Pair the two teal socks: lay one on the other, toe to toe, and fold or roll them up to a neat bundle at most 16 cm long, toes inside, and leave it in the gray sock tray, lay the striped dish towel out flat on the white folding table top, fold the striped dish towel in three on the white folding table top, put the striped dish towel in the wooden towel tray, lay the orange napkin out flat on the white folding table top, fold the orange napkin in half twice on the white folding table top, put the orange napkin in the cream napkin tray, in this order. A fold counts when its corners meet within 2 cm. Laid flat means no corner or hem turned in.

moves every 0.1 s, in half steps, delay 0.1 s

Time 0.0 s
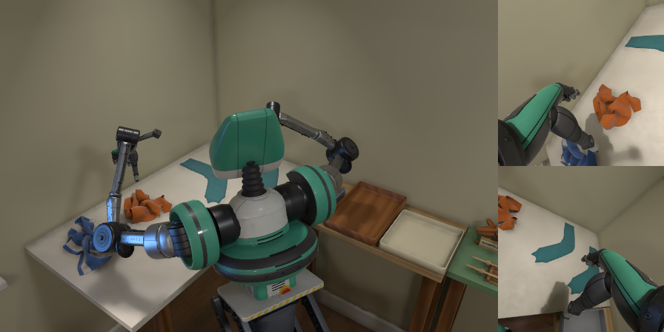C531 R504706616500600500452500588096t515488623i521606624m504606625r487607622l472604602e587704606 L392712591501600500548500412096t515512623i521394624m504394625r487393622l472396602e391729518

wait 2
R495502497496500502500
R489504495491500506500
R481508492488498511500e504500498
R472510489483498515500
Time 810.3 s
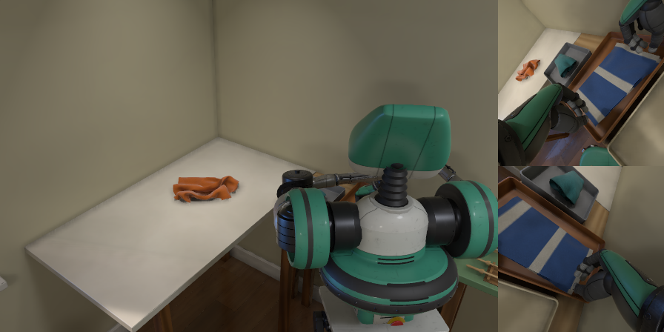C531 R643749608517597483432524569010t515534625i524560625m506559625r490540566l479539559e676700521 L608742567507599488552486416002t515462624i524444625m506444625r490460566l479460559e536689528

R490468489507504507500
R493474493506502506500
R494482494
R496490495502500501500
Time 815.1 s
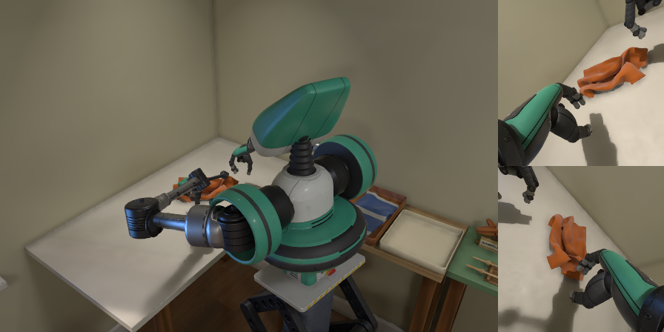C531 R492744640505600498410505543042t515518625i524575625m506575625r490540566l479539559e589702597 L445748597493598519538520410041t515481624i524425625m506425625r490460566l479460559e426687488

R505504492501510503500 L472526539517528504500
R503506488501510503500 L473526549517524504500
R501508487502508504500 L479526555515520503500
R502508489501506503500 L481522555516518501500
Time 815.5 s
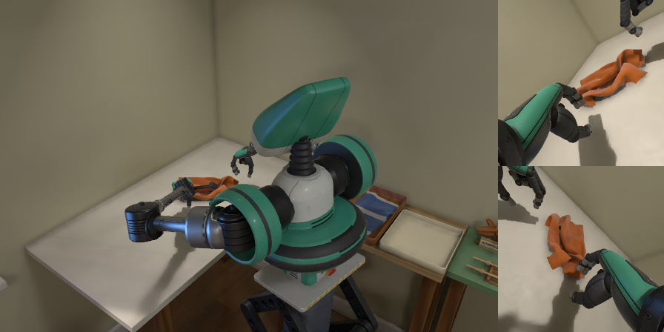C531 R493745638502600499414502550042t515518625i524575625m506575625r490540566l479539559e592703596 L438753605495595531518532407041t515481624i524425625m506425625r490460566l479460559e427690489

R501506491502506501500 L486516548512514500500
R500504493502504501500 L490512537509510501500
L496506521
hold
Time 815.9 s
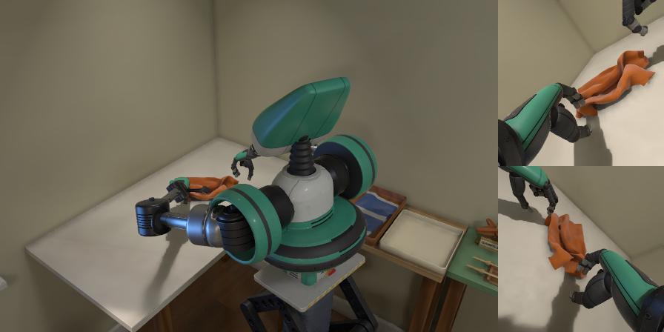C531 R494746636500600500416500554042t515518625i524575625m506575625r490540566l479539559e594703595 L435758616498592540506540409041t515481624i524425625m506425625r490460566l479460559e432692497

L502498501
hold
hold
hold
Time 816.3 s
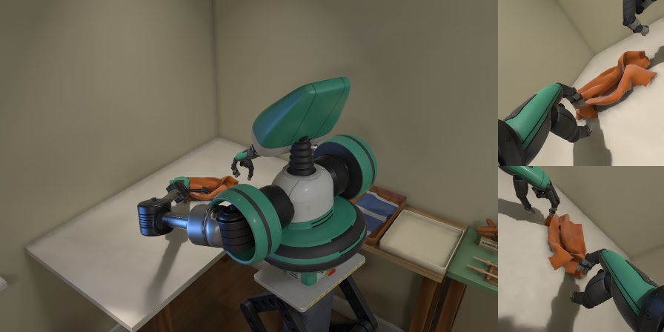C531 R494746636500600500416500554042t515518625i524575625m506575625r490540566l479539559e594703595 L435758617498591540507540409041t515481624i524425625m506425625r490460566l479460559e432693497

R498500499
hold
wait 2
L500498512500496500500t500506500i500495500m500495500
L498496522502492501500t500511500i500489500m500489500
